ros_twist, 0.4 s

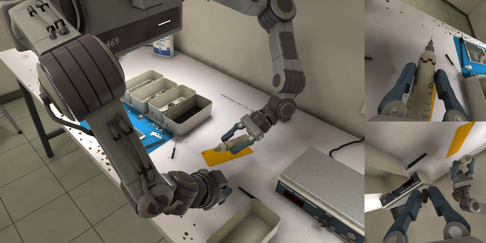R 377 -59 131, 5 79 -61, -91 28 29, 9. L 285 117 85, -39 -75 -53, -92 28 28, 29. Base. Camera 592 -441 658, -52 59 -62, 75 66 0

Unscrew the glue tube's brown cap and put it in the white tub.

right_twist: {linear: {x: 0.067, y: -0.012, z: -0.011}, angular: {x: -0.30, y: 0.89, z: -0.82}}
right_gripper: {position: 0.006}
left_twist: {linear: {x: -0.037, y: 0.042, z: -0.032}, angular: {x: 0.00, y: -0.33, z: -0.12}}
left_gripper: {position: 0.024}
cmd_vel: {linear: {x: 0.000, y: 0.000}, angular: {z: 0.000}}
